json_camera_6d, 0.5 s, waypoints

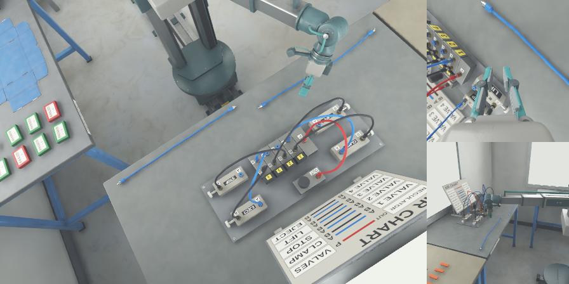R 323 -187 1051, -13 62 77, 36 -70 62, 21. Base. Camera 1066, -19 -31 -93
{"arm": {"position": [0.323, -0.187, 1.051], "rotation": [-0.922, -0.362, 0.136, 0.364, -0.695, 0.620], "gripper": 0.021}, "base": [0.000, 0.000, 0.000]}

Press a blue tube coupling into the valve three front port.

{"arm": {"position": [0.269, -0.195, 1.070], "rotation": [-0.887, -0.119, -0.445, -0.188, -0.789, 0.585], "gripper": 0.021}, "base": [0.000, 0.000, 0.000]}
